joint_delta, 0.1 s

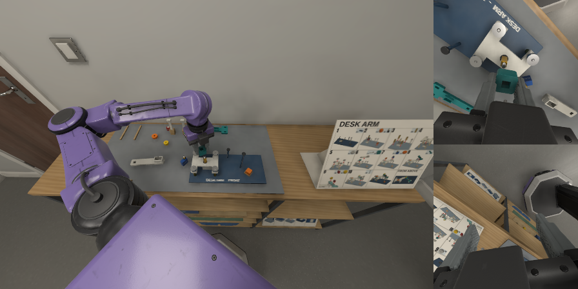R joints 160 73 46 116 68 132 -93, 391 -336 301, 0 0 -100, -99 10 0, 94. L joints 90 82 98 134 -45 -118 -26, 365 284 152, 0 1 -100, -88 47 1, 31. Torso joints 705. Base. Head 34 52. Camera 114 41 614, 52 35 -78, 56 -83 0

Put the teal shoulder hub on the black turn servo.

R500500500500501500501500 L487485489502468529491470
